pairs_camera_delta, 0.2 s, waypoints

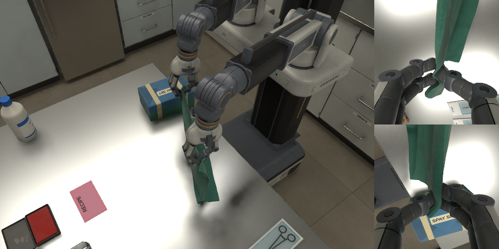R -16 -108 1056, -11 67 73, -95 14 -26, 0, tips 0 -7 143, 12 6 145, -12 6 145. L 33 94 890, -11 67 73, 95 -14 27, 0, tips 0 7 143, 12 -6 145, -12 -7 145. Camera 1810, 0 -64 -77

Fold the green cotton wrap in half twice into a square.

R: position x=+6 y=-20 z=-18 rotation rx=-0.4 ry=-2.6 rz=-1.7 thumb thumb_x=+0 thumb_y=+8 thumb_z=-3 index index_x=+0 index_y=-7 index_z=-3 middle middle_x=+0 middle_y=-6 middle_z=-3 | L: position x=+20 y=-23 z=-16 rotation rx=+0.0 ry=-2.5 rz=-1.6 thumb thumb_x=+0 thumb_y=-8 thumb_z=-4 index index_x=+0 index_y=+7 index_z=-3 middle middle_x=+0 middle_y=+7 middle_z=-3
